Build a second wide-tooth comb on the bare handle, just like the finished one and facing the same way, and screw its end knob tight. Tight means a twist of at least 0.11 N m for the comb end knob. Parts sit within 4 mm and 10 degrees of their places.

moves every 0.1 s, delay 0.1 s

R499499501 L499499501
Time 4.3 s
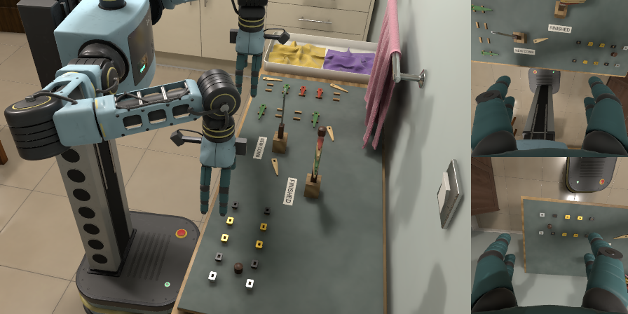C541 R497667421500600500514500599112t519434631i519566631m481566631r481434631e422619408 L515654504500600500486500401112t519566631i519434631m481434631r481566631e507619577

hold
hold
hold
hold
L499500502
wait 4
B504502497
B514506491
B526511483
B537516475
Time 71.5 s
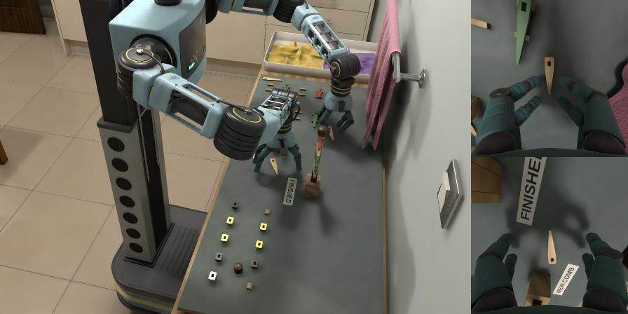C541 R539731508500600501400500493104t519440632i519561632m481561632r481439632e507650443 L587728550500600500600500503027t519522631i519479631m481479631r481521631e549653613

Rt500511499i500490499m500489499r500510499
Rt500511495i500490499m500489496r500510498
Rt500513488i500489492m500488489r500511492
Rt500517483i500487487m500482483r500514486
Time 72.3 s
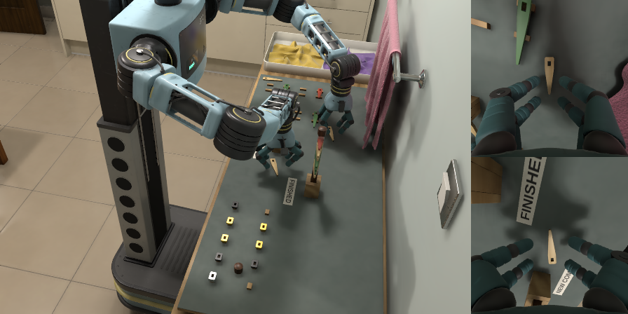C541 R539731508500600501400500493041t519473612i519530616m481529614r481470615e507650443 L587728550500600500600500503027t519522631i519479631m481479631r481521631e549653613

Rt500502499i500494497m500498498
Rt500503499i500498498m500497499r500502498
Rt500501500i500499499m500499500r500501499
Rt500502499i500496498m500496498r500504498
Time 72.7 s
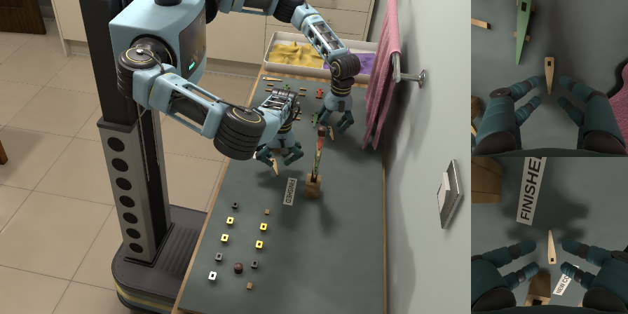C541 R539731508500600501400500493029t519478609i519523609m481523609r481477609e507650443 L587728550500600500600500503027t519522631i519479631m481479631r481521631e549653613

Rt500501500i500499500m500499500r500501500
Rt500503499i500497499m500497499r500503499
Rt500501501i500500501m500500501r500500501
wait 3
R499503500500499500500
R498508499500498500500
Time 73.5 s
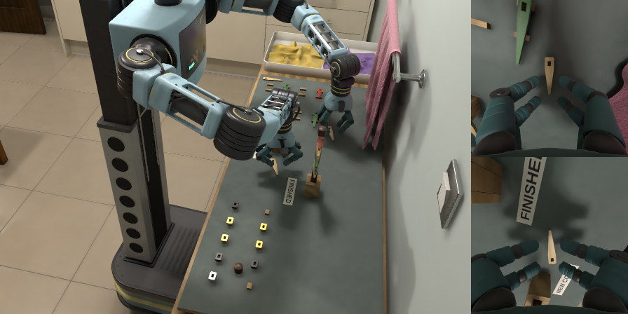C541 R539731508500600501400500493026t519479610i519521609m481521609r481479609e507650443 L587728550500600500600500503027t519522631i519479631m481479631r481521631e549653613

R498513499500497500500
R498515498500497500500
R498516499499496500500
R498515499499496500500
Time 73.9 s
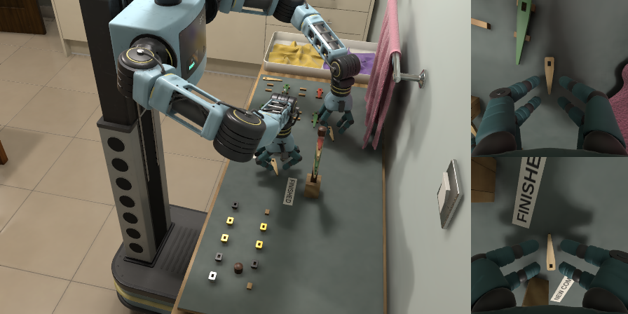C541 R538735508500600501401500490026t519479610i519521609m481521609r481479609e507652443 L587728550500600500600500503027t519522631i519479631m481479631r481521631e549653613

R499513499
R499509499500498500500
R499506499
R499505500
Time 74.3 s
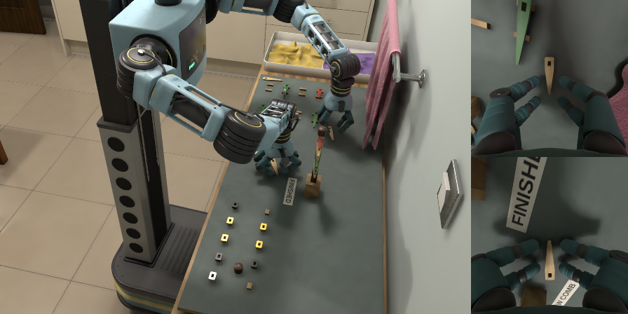C541 R538739508499600500401499486026t519479610i519521609m481521609r481479609e507654445 L587728550500600500600500503027t519522631i519479631m481479631r481521631e549653613

hold
hold
Rt500499500
Rt500505500i500495500m500495500r500505500
hold
